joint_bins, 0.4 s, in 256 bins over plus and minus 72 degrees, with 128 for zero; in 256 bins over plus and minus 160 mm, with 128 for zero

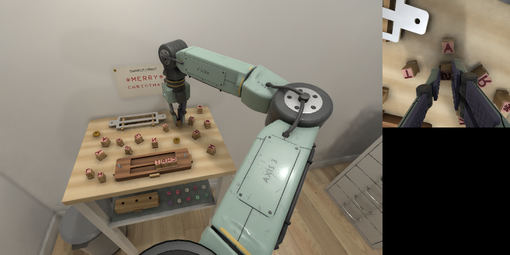R joints 55 107 -87 92 -72 92 21, 756 -63 44, 0 0 -100, 30 -95 0, 15. Torso joints 581. Base. Camera 238 -16 476, 72 -14 -68, -19 -98 0

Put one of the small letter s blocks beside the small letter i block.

129 132 132 129 132 131 129 25 128 128 128 128
